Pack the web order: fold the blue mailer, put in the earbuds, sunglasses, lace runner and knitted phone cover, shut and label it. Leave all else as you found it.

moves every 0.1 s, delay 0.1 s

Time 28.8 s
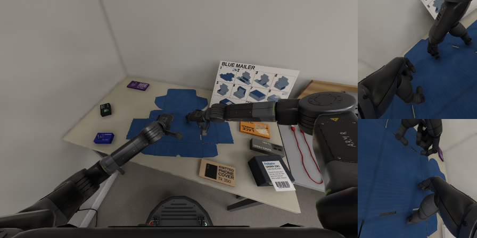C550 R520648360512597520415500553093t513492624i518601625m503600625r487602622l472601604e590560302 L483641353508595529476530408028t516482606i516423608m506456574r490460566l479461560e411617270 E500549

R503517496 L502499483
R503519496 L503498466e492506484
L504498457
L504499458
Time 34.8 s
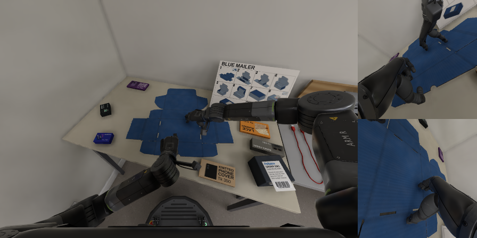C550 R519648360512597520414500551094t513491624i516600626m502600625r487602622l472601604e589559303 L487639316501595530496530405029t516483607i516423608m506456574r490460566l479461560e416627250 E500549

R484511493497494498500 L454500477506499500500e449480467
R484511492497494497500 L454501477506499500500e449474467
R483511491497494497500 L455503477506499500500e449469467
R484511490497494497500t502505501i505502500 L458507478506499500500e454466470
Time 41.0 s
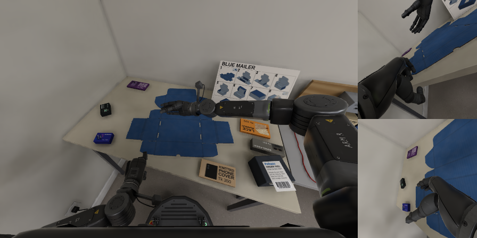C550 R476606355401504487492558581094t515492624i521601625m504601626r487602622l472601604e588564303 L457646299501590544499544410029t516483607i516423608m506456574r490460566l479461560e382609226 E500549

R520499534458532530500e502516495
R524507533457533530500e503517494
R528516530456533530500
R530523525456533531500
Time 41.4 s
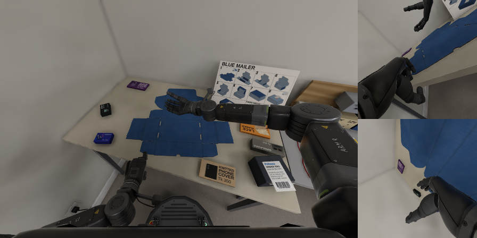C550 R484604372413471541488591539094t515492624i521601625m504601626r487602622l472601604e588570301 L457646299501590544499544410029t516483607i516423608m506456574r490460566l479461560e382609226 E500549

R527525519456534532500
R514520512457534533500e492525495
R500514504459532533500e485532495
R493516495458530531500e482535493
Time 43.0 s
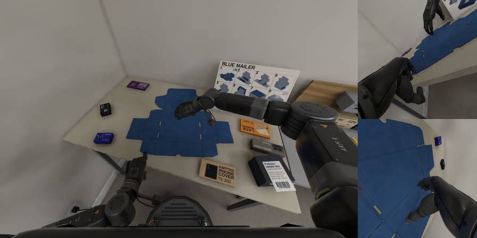C550 R508634366506585552403518482094t515492624i521601625m504601626r487602622l472601604e586567303 L457646299501590544499544410029t516483607i516423608m506456574r490460566l479461560e382609226 E500549

R512492493482514506500e504483501
R510492494484513505500e502485501
R509491495486512505500e503485500
R508490496487511505500e503486500
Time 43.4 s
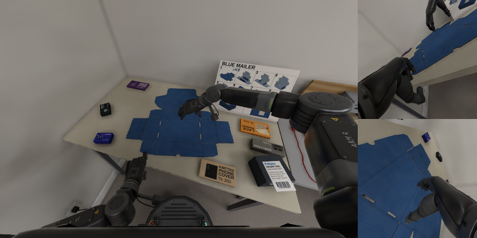C550 R513632363507596527400507499094t515492624i521601625m504601626r487602622l472601604e588560303 L456646299501590544499544410029t516483607i516423608m506456574r490460566l479461560e382609226 E500549

R507490496488510504500e502488500
R506490497490510504500e502490500
R505491498492508504500e503491499
R504494499493507503500e501492500
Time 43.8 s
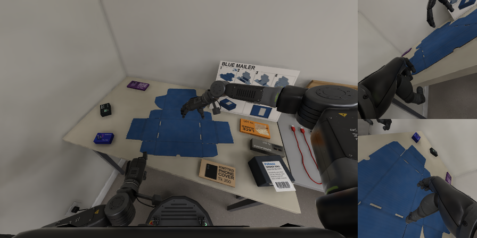C550 R515628361503599510401502513094t515492624i521601625m504601626r487602622l472601604e589555303 L456646299501590544499544410029t516483607i516423608m506456574r490460566l479461560e382609226 E500549

R503493500494505502500
R502494499496504502500
R502496499497503501500
hold
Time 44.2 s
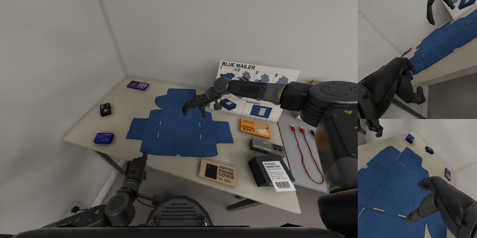C550 R516626360500600501402499521094t515492624i521601625m504601626r487602622l472601604e590553303 L457646299501590544499544410029t516483607i516423608m506456574r490460566l479461560e382609226 E500549

hold
R500499500
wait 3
Rt499494498i500502500m500508499r500505500l499505497
Rt498484494i501514495m500514497r499514496l498506497
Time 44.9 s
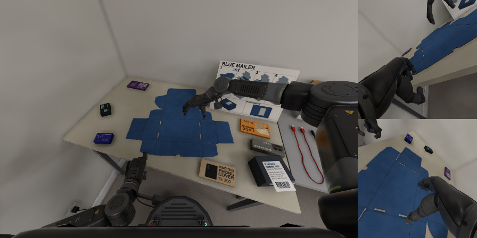C550 R517625360500600500403500522094t515492624i521601625m504601626r487602622l472601604e590553303 L456646299501590544499544410029t516483607i516423608m506456574r490460566l479461560e382609226 E500549

Rt498484494i502512496m501514497r498514495
Rm501514496r498514494l498505496
Ri501506497m500514495r498513493l498505496
Ri500506497m500512495r499512494
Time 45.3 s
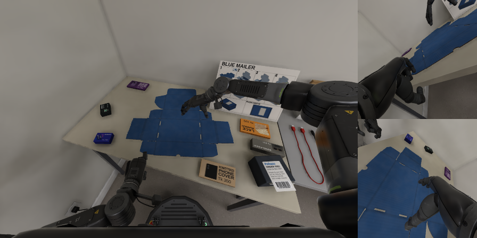C550 R517625360500600500402500522096t513480620i523613621m504618622r486617617l470607600e590553303 L456646299501590544499544410029t516483607i516423608m506456574r490460566l479461560e382609226 E500549

Rt500498499m500509496r499509495l500502499
Ri501506496m500506497r500506497
Ri501505496m500505498r500505497
Ri501505497m500504499
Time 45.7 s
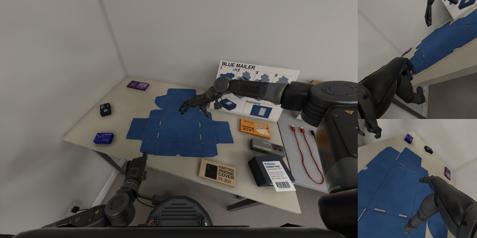C550 R517625360500600500402500522096t513476618i523619618m504631617r485630610l469611597e590553303 L457646299501590544499544410029t516483607i516423608m506456574r490460566l479461560e382609226 E500549

Ri500506496m500503499
Rm500504499l500501500
Ri500505496m500504498
R500509499
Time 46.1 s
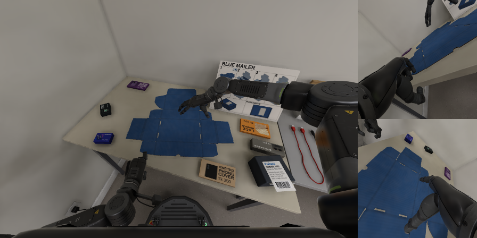C550 R517625360500600500402500522096t513476618i524622616m504636615r485633608l469611598e590553303 L457646299501590544499544410029t516483607i516423608m506456574r490460566l479461560e382609226 E500549

R500526499e495512502
R500539499500500499500i501505497
R499543500500500498500i501505496
R499539499i501505496
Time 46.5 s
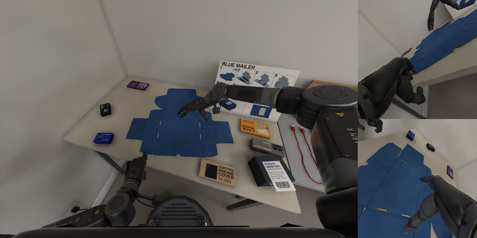C550 R517635360500600500403500522096t513476618i524624615m504639614r485634608l469610598e588557304 L456646299501590544499544410029t516483607i516423608m506456574r490460566l479461560e382609226 E500549

R500530499i500505496
R500521499
R500516500i500505496
R500511499i501505496
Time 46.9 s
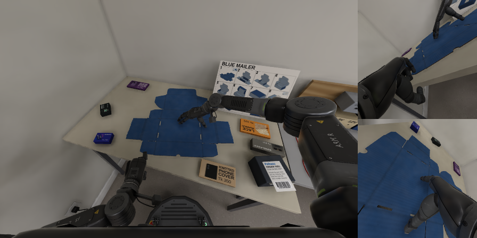C550 R516648359501600500402502522096t513475618i524627613m504639614r485634608l469610598e584566304 L457646299501590544499544410029t516483607i516423608m506456574r490460566l479461560e382609226 E500549

Ri501505496e497500502
R501503499t497501500i501505496
R501503499500500500500t496502501i500505496
Rt494504500
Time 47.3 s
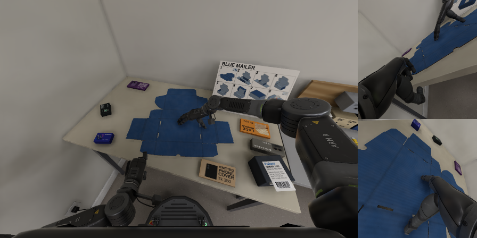C550 R516650360502600500403502522096t513474617i525629611m504639614r485634608l469610598e583567305 L457646299501590544499544410029t516483607i516423608m506456574r490460566l479461560e382609226 E500549

Rt493504501m500500502
R501503500t496503500m500499502
R501504500499499498500t501503502m501498503
R500505500498499496500t501504501m501496502
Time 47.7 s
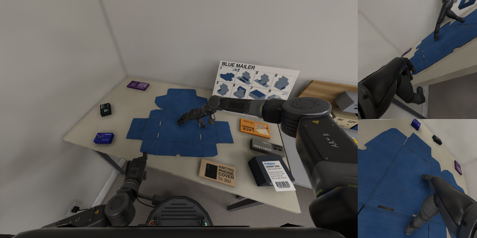C550 R516650360502600500403502523096t509475617i525634608m504641614r485634608l469610598e583566305 L457646299501590544499544410029t516483607i516423608m506456574r490460566l479461560e382609227 E500549

R500505500499499496500t484503498m500500499
Rt482502497m499502497
R496505499499498498500t488502499m498499499
R491504500498497498500t496502500m498495502
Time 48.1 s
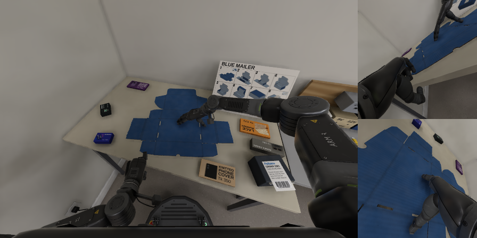C550 R516651360505600500403505522096t498478616i525634607m505643611r485634608l469610598e582566305 L456646299501590544499544410029t516483607i516423608m506456574r490460566l479461560e382609227 E500549

R488503499498496498500t497502500m498491506
R488503498499495498500t495502499m500493506
R488504496499495497500t496500498m503495505
R488505495499495497500t501499500m506495505
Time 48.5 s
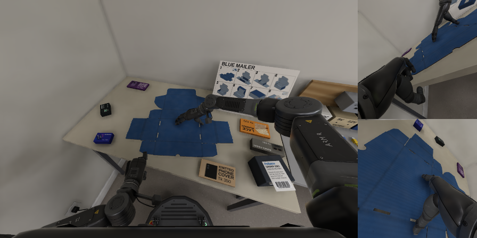C550 R512650360504600500402504518096t492480615i525634607m501639613r485634608l469610598e579567306 L456646299501590544499544410029t516483607i516423608m506456574r490460566l479461560e382609226 E500549

R500500501500500500500t505498501m510495505
Rt505499502m510495505
Rm510495505
R501501498m502497503
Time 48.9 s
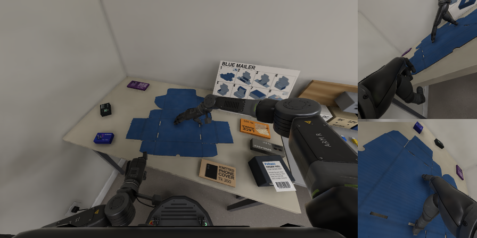C550 R511650361502600501402502517096t494478615i525634607m509639615r485634608l469610598e580568305 L457646299501590544499544410029t516483607i516423608m506456574r490460566l479461560e382609226 E500549

Rt499497498m497498501
Rt500498498m491500498
R499504496498498497500t501499499m489503495
R495507493497496494500m489502496
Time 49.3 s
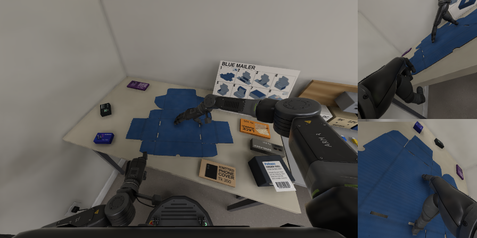C550 R511650360503600501402502517096t495478615i525634607m507639614r485634608l469610598e579568306 L457646299501590544499544410029t516483607i516423608m506456574r490460566l479461560e382609226 E500549

R492507493498495494500m491500499
R489505493498495496500t500500501m499496505
R488505492498495497500i501502499m509496506
R487506492498495497500i502504496
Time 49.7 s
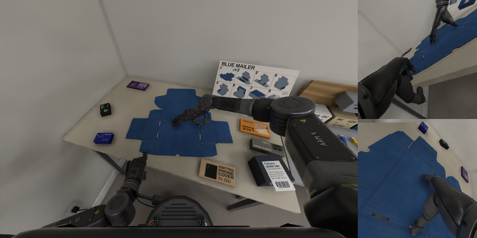C550 R509651359506600500401506512096t496478615i524634607m494644609r484634608l469610598e576568307 L456646299501590544499544410029t516483607i516423608m506456574r490460566l479461560e382609227 E500549

R487506491498494497500t499499499i501502498m511494507
R487506489498494497500t498498498i500500499m511491508
R487506488498494496500t498499498m511488509
R488506488498494496500t500500499i499500500m511487510e486497504
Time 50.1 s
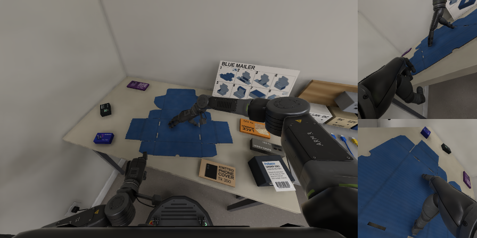C550 R504651357505600500400505507096t495478615i525634607m500645610r485634608l469610598e573569307 L456646299501590544499544410029t516483607i516423608m506456574r490460566l479461560e382609226 E500549

R492507490498495496500t501500501i500502498m510487509
Rm510487509
Rt501500501i500502498m509489507
hold
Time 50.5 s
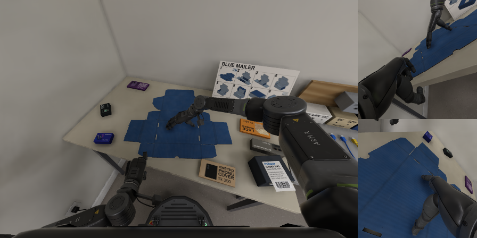C550 R500650355504600500400504503096t495479616i525632609m505641613r485634608l469610598e572568308 L456646299501590544499544410029t516483607i516423608m506456574r490460566l479461560e382609226 E500549

Rm508490506
R501506494t500496498m507491506 L499498504499500500500
R501500493t500496497m505491505 L495495517496501501500
R501494494499498495500m503491506 L492492529494501501500
R501488496t500501500m500491505 L490490535493502500500
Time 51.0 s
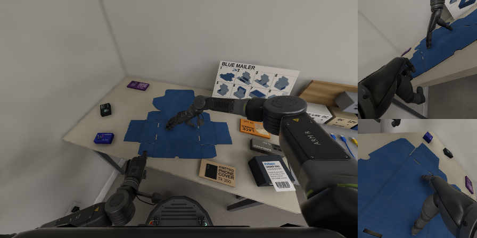C550 R500650354505600500400505503096t496477615i524632609m507640613r485634608l469610598e572568308 L456646302501591542498542409029t516483607i516423608m506456574r490460566l479461560e382609229 E500549

R501502502500500501500m496494504 L504503488502500500500e501501491
Rm494501499 L508506474
Rt500501501m496507496
Rm494507495
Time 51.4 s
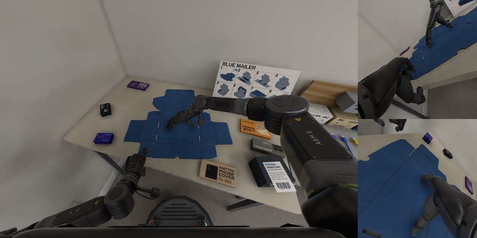C550 R500649353504600500400504502096t496478615i524632609m506635617r485634608l469610598e573568307 L456646302501591541497541409029t516483607i516423608m506456574r490460566l479461560e381609229 E500549

Rm496508494
R499497501500500498500m498507495 L497498510498500500500
R499487500500500497500m502503498 L492493529493501500500
R500483496500502498500m503497502 L488488543490502500500
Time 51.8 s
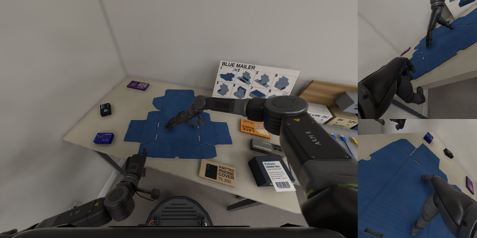C550 R500650353505600500400505502096t496478616i524632609m500644610r485634608l469610598e572567308 L455645303501591540498540409029t516483607i516423608m506456574r490460566l479461560e381609230 E500549

R502487489501505500500m503495504 L488488543491502500500
R504493483501508502500m502496503 L490491537492502500500e494488532
R505494479501508504500m501498502e521485495 L490492534492502500500
R505495479501508504500e518483495 L490493534492502501500
